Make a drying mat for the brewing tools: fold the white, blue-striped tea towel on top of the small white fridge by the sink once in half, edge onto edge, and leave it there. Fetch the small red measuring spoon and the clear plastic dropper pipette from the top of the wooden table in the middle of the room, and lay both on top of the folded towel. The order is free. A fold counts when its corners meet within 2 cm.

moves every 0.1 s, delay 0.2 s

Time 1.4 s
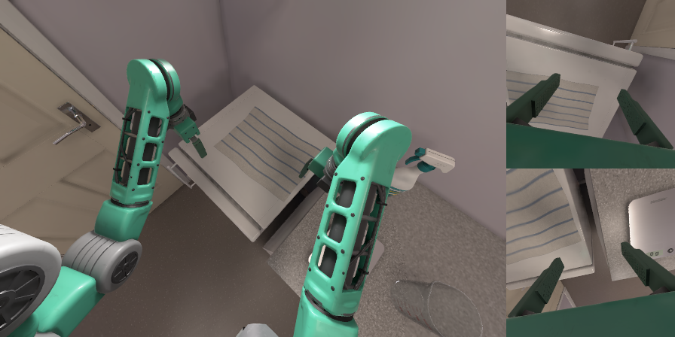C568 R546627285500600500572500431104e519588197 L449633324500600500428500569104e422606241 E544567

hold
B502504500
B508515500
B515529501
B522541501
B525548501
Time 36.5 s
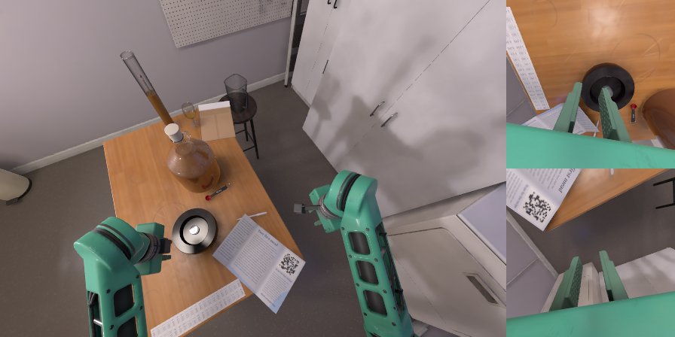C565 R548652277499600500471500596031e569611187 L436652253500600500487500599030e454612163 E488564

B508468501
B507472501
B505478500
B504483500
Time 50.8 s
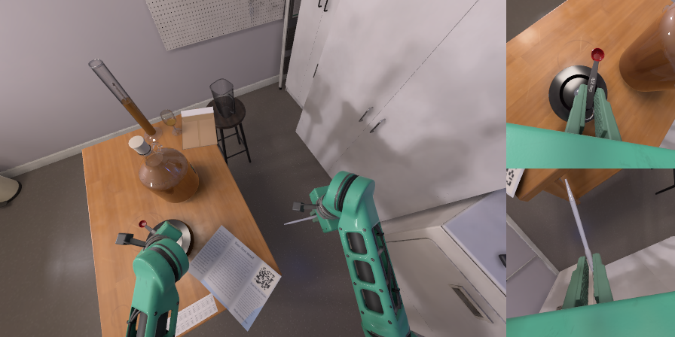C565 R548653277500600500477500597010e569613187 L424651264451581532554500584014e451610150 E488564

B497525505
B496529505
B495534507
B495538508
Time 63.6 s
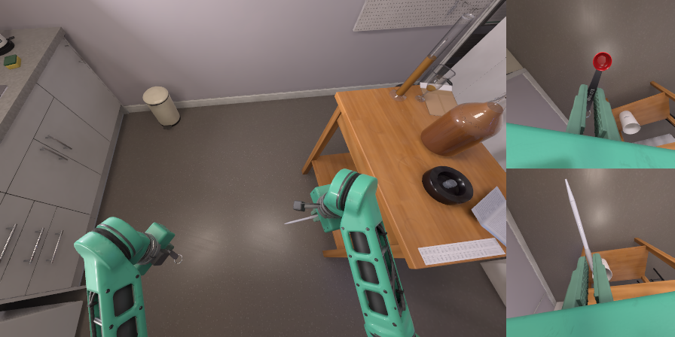C565 R548651277500600500477500597010e569610187 L436652252500600500554500584013e454612163 E488564

B496547510
B496544509
B496539508
B497535507
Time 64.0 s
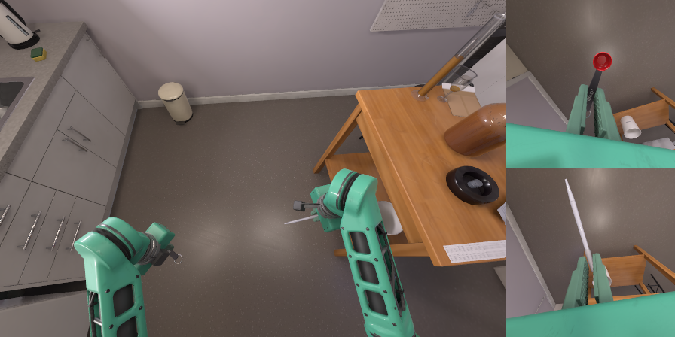C565 R548651277500600500477500597010e569610187 L436652253500600500554500584013e454612163 E488564

B498531506
B498526506
B498521505
B498516503
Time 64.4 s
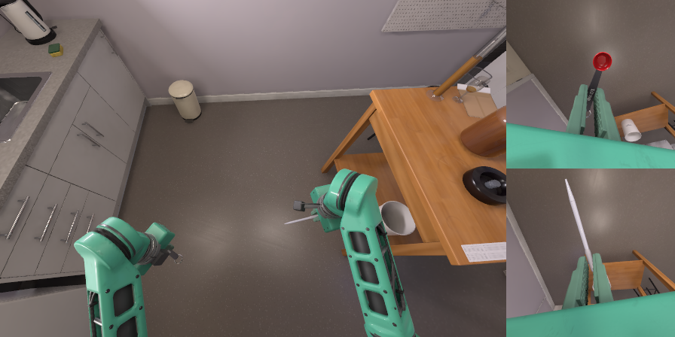C565 R548651277500600500477500597010e569610187 L436652253500600500554500584013e454612163 E488564

B499511502
B500506501
B501503501
B503503503
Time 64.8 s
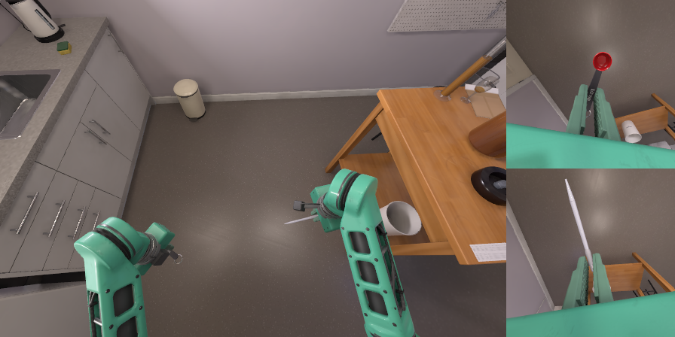C565 R548651277500600500477500597010e569610187 L436652253500600500554500584013e454612163 E488564

B505505506
B509509509
B513512512
B516515515
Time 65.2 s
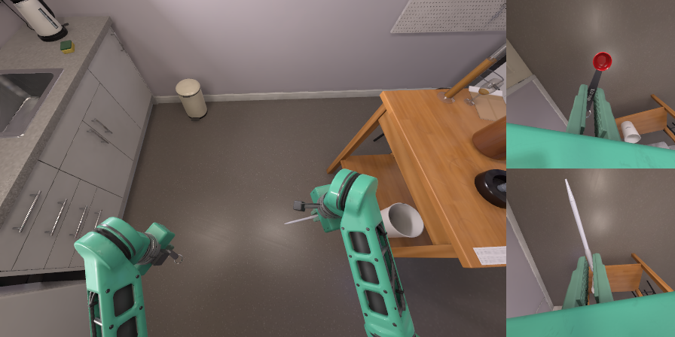C565 R548651277500600500477500597010e569610187 L436652252500600500554500584013e453612163 E488564

B519518519
B522522522
B525525525
B528527527
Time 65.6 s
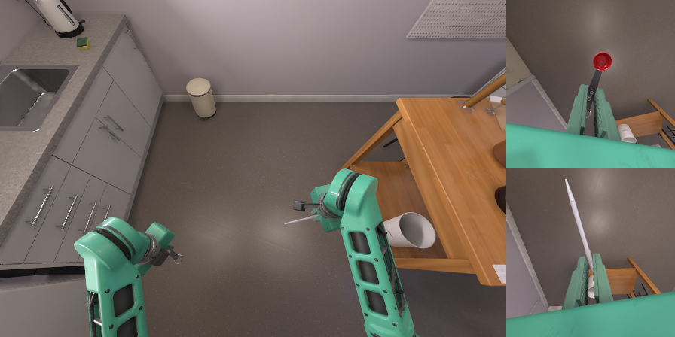C565 R548651277500600500477500597010e569610187 L436652252500600500554500584013e454612163 E488564

B531530530
B534533533
B536535535
B538538538
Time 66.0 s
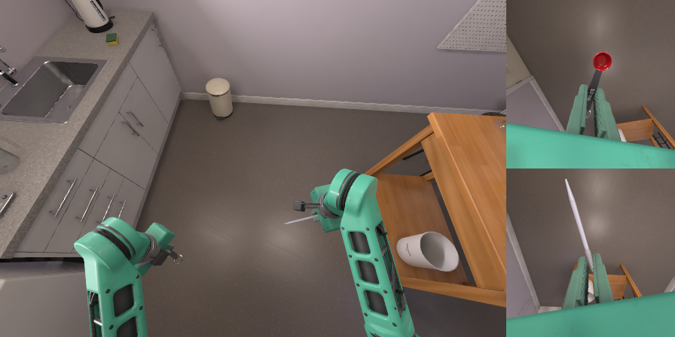C565 R548651277500600500477500597010e569610187 L436652253500600500554500584013e454612162 E488564

B540540540
B542542542
B544544544
B545546546
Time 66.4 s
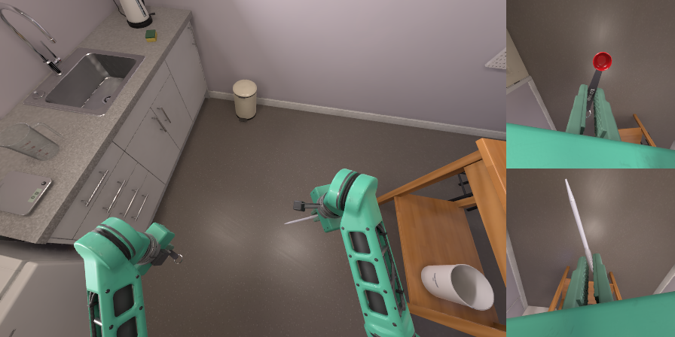C565 R548651277500600500477500597010e569610187 L436652253500600500554500584013e454612162 E488564

B547548548
B549550549
B551551550
B551552551
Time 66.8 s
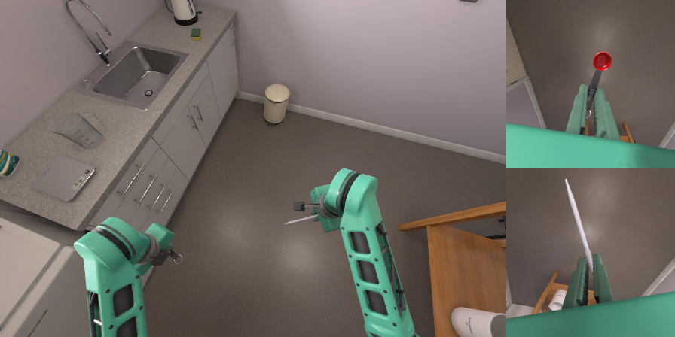C565 R548651277500600500477500597010e569610187 L436652253501600500554500584013e453612163 E488564

B552553553
B553555554
B554555554
B554555554
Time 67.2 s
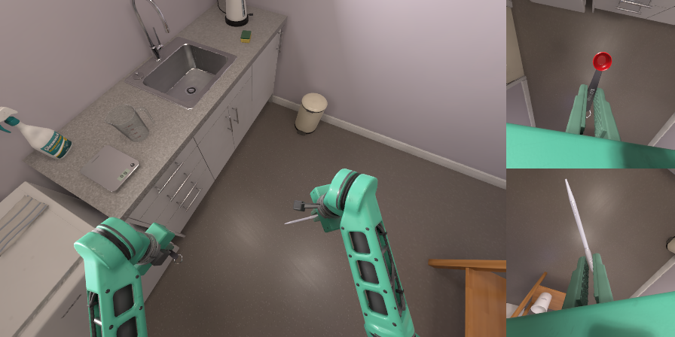C565 R548651277500600500477500597010e569610187 L436652253500600500554500584013e454612162 E488564

B554555555
B554555555
B553555554
B553554553
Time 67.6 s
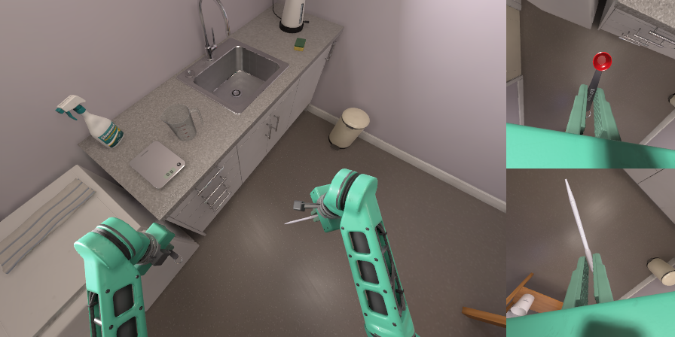C565 R548651277500600500477500597010e569610187 L436652253500600500554500584013e454612162 E488564

B553554553
B552553552
B551552551
B550551551
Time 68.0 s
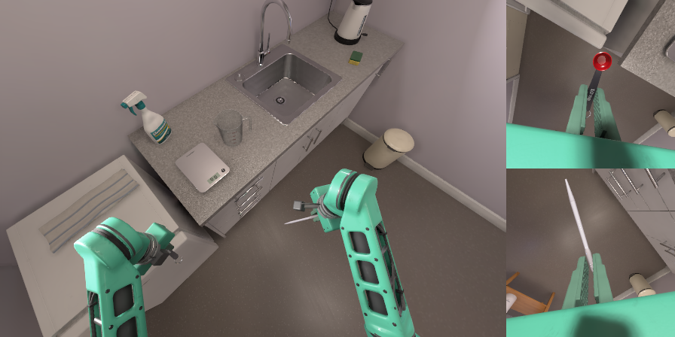C565 R548651277500600500477500597010e569610187 L436652253500600500554500584013e454612162 E488564

B548549549
B547548547
B545545545
B544544544
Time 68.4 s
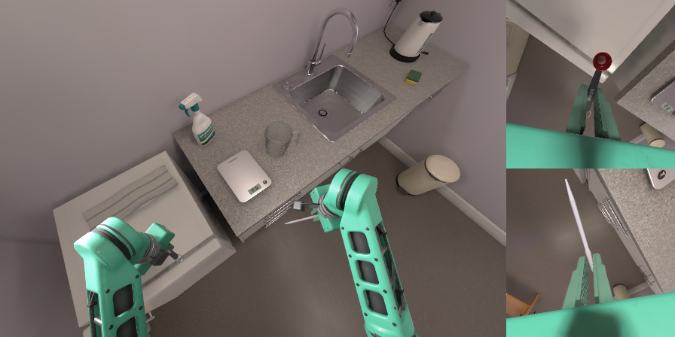C565 R548651277500600500477500597010e569610187 L436652253500600500554500584013e454612162 E488564

B542542542
B540539539
B538537538
B535534535
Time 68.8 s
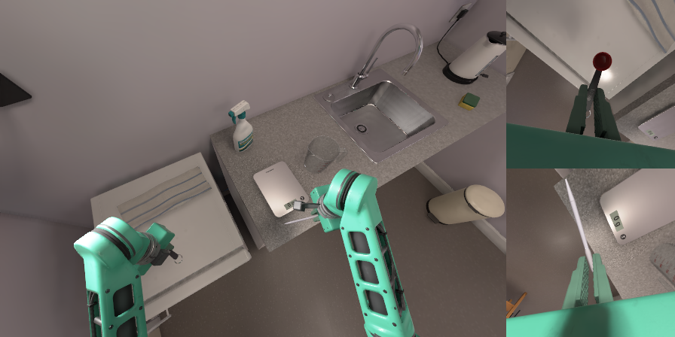C565 R548651277500600500477500597010e569610187 L436652253500600500554500584013e454612163 E488564

B533533532
B530530529
B527527527
B524523524
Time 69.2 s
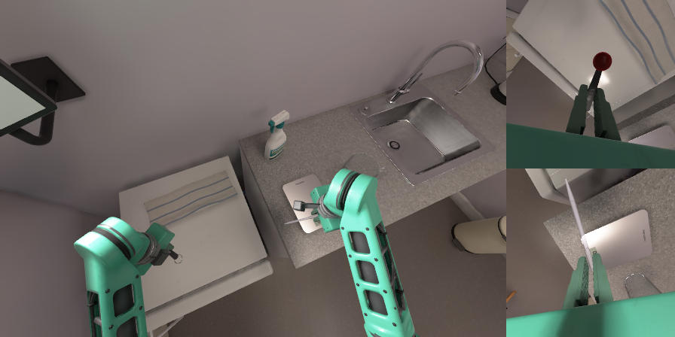C565 R548651277500600500477500597010e569610187 L436652253500600500554500584013e454612162 E488564

B521520521
B518517518
B515514514
B512511511
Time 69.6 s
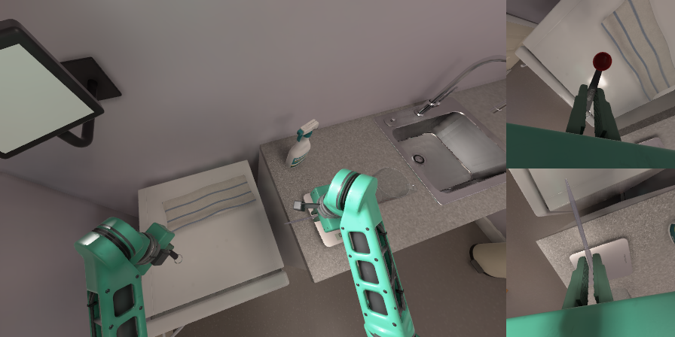C565 R548651277500600500477500597010e569610187 L436652253500600500554500584013e454612162 E488564

B509508508
B505505505
hold
hold
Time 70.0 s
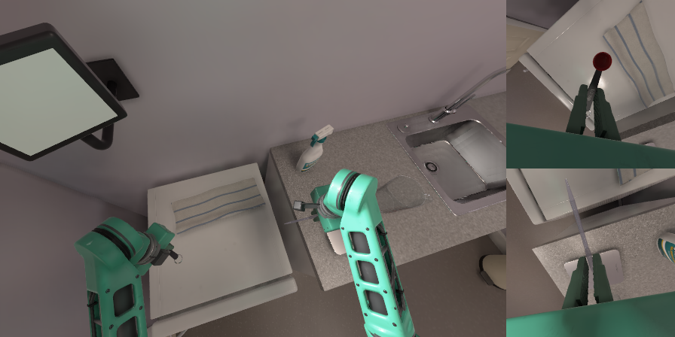C565 R548651277500600500477500597010e569610187 L436652253500600500554500584013e454612162 E488564

hold
hold
hold
R493504504e500497504 L500505506e499497504
R484510510500499500500 L500510513500499500500
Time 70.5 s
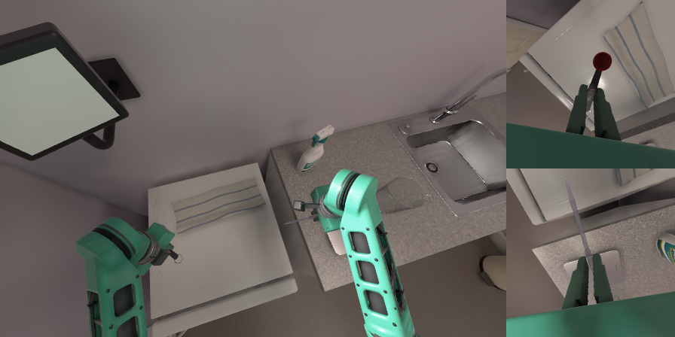C565 R548651277500600500477500597010e569610187 L436652253500600500554500584013e454612163 E488564

R471517518 L501518523
R463523523500499500500 L501524530500498500500
R458525526500498500500 L501526534
R457526527 L500527535501498500500
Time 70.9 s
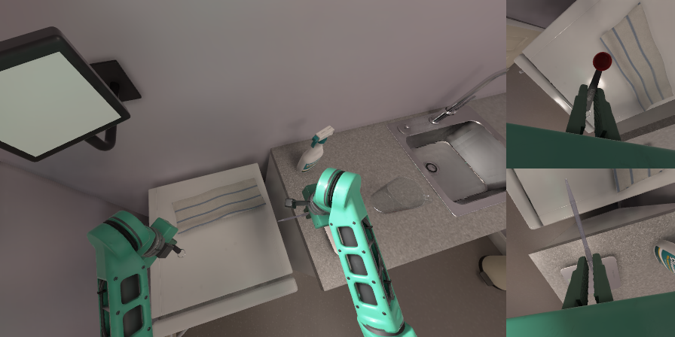C565 R540657282501600500477501597010e567613196 L436659259500600499553500585013e452615170 E488564

R457525527501498501500 L501527535501498500500
R457526526501498501500 L501527534501498500500
R457526526501498501500 L501527535501498500500
R457526527 L501528535501498500500
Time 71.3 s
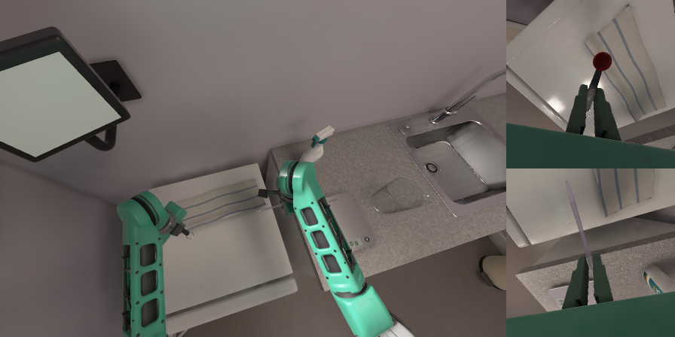C565 R522668293501600499474501596010e560616210 L436671274500600499551501586013e450618183 E488564

R457526527501498501500 L501529534501498500500
R457526526 L501530531501498500500
R460530524501498501500 L501534525501498500500
R465537522 L501539520501498500500
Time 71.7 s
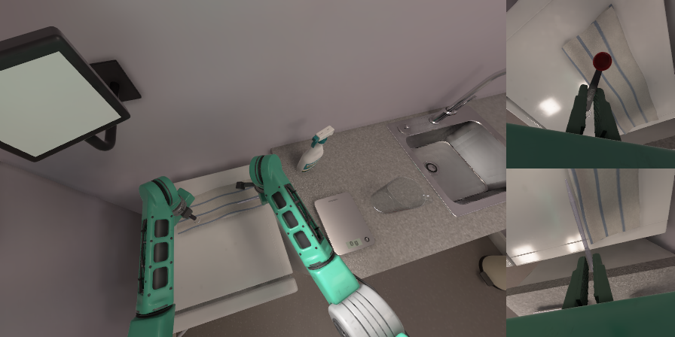C565 R504679304501600500471501596010e550616224 L437683288500600499548501588013e449620196 E488564

R476545515e480494524 L500542513e499502509
R486550509 L500542506
R494543503 L501534501
R498532501 L501525500
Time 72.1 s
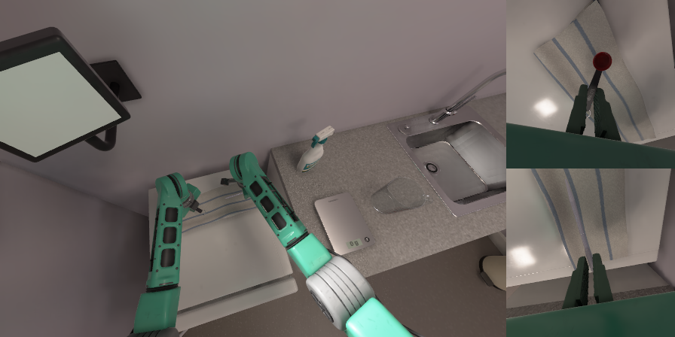C565 R491696312501600500470501595010e541614235 L437699295500600499546500589013e448621203 E488564

R500521501 L500517501
R501514500 L499512500
R501508500 L499508500
R500505500 L500505499
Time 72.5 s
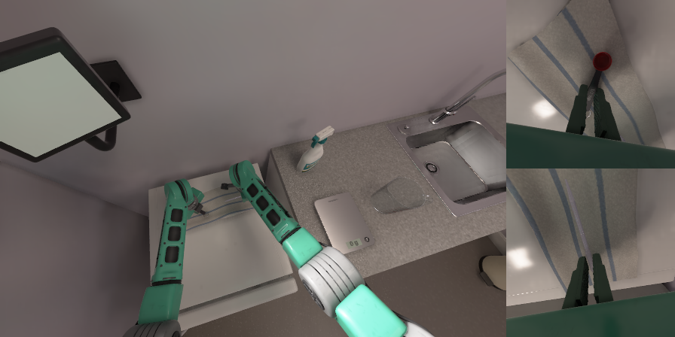C565 R490708312500600500470500595010e540614238 L437709296500600500546500589013e448622205 E488564

L500502500
L500500501
hold
hold
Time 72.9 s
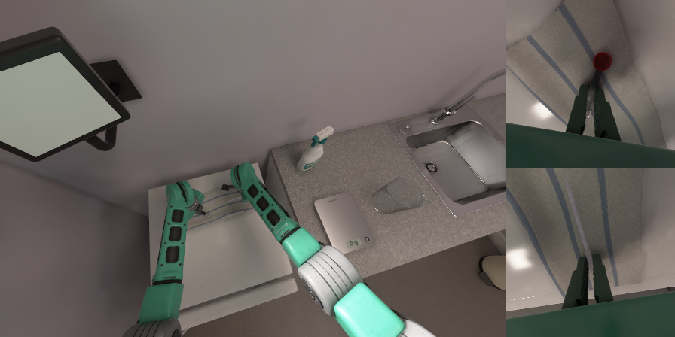C565 R491710312500600500470500595010e540615238 L437711295500600500546500589013e448622205 E488564

R500500500500500500516 L500500500500500500515
hold
hold
hold
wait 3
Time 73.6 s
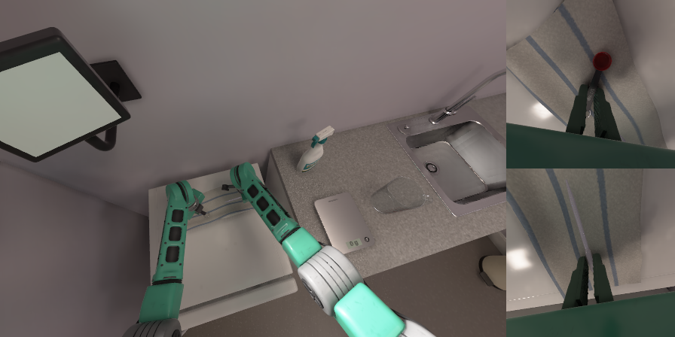C565 R491710312500600500470500595016e540615238 L437711295500600500546500589018e448622205 E488564

hold
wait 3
R500498500 L500499499
R500495500 L500496499
R500490500 L500491500
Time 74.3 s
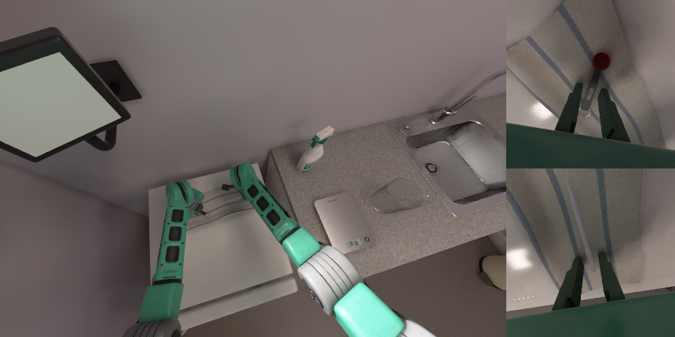C565 R491710312500600500470500595026e540615238 L437711296500600500546500589028e448622205 E488564

R500485500 L500485501
R501479500 L500478500
R501474499 L499472499
R505465496 L497465495
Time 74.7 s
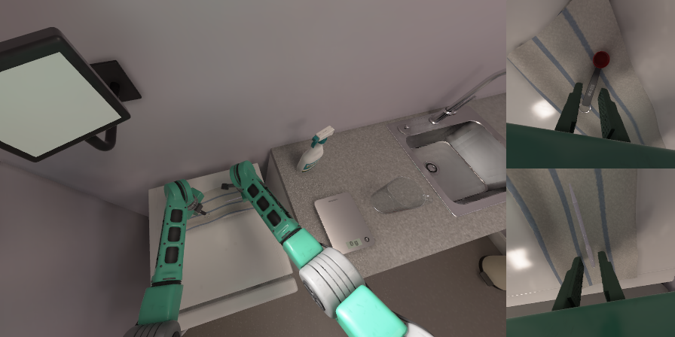C565 R491705312500600500470500595026e541615236 L437706295500600500546500589028e448622203 E488564

R510459493 L494459490
R517458489 L489458483
R523462485 L485462477
R527464482 L482464473
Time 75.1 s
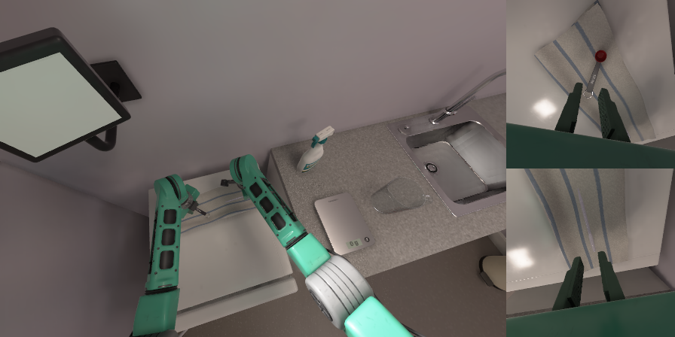C565 R493690310500600501470499595026e546615230 L435690292500600501546499589028e448620197 E488564

R530467481 L482467471
R528471483 L483471473
R524475485 L485475476
R517481489 L488481483
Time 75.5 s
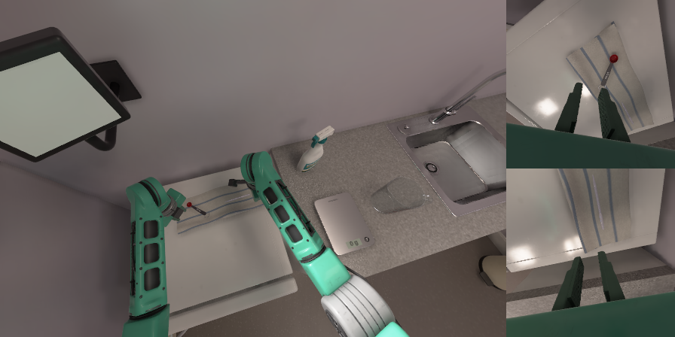C565 R505675303499600501470499595026e554616220 L428675281500600501546499589028e448619188 E488564

R511488493 L492488489
R506495497 L496494495
hold
hold
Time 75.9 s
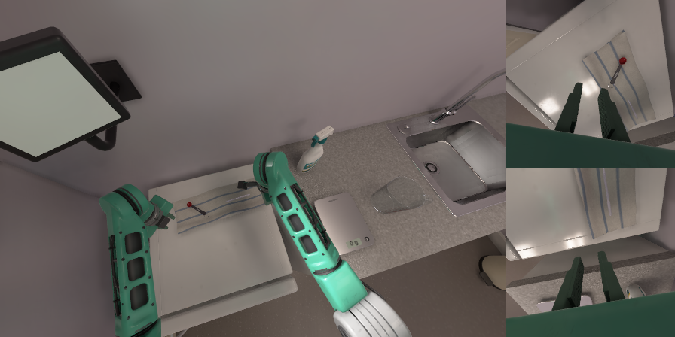C565 R511667299500600501470499595026e556615216 L424668275500600500546500589028e448617184 E488564

hold
hold
hold
hold
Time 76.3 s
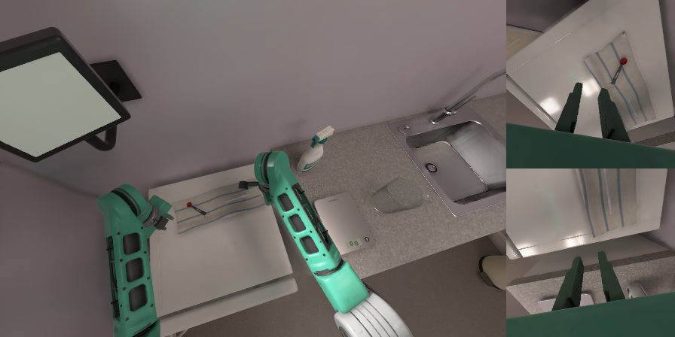C565 R511668299500600500470500595026e556615216 L424668275500600500546500589028e448617184 E488564

hold
hold
hold
hold
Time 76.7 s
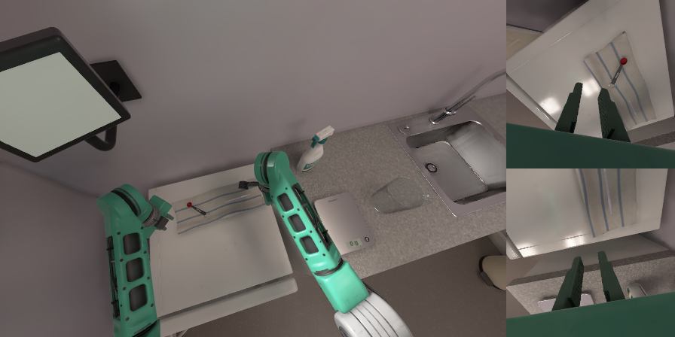C565 R511668299500600500470500595026e556615216 L424668275500600500546500589028e448617184 E488564

done
